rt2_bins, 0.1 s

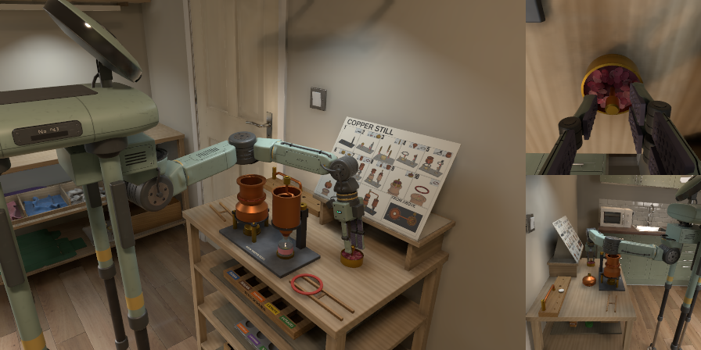R 720 -364 59, 0 -24 -97, 100 1 0, 33. Base. Camera -121 -1011 715, 56 74 -38, 80 -61 0

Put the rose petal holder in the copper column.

0 128 128 128 128 128 128 240 128 128 128
